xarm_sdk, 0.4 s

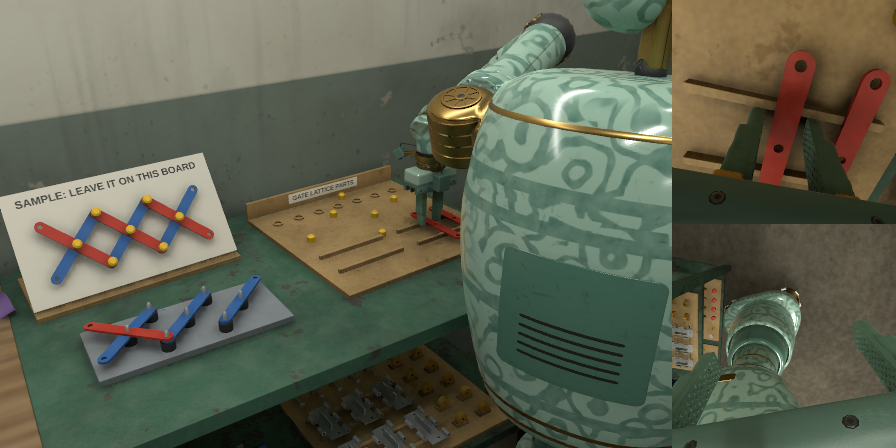R 344 -202 332, 0 0 -100, 0 -100 0, 110. L 367 442 32, 0 0 -100, 93 -37 0, 32. Base. Camera -804 -140 628, 74 53 -42, 57 -82 -3
right.set_servo_cartesian([343.8, -201.6, 331.6, -180.0, 0.1, 0.0])
right.set_gripper_position(850)
left.set_servo_cartesian([367.5, 442.0, 32.0, -180.0, -0.1, 68.6])
left.set_gripper_position(249)
base.move(0.0, 0.0, 0.0)

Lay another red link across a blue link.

right.set_servo_cartesian([343.9, -201.1, 331.7, -180.0, 0.1, 0.0])
left.set_servo_cartesian([367.1, 442.1, 31.5, -179.9, 0.0, 68.6])
left.set_gripper_position(155)
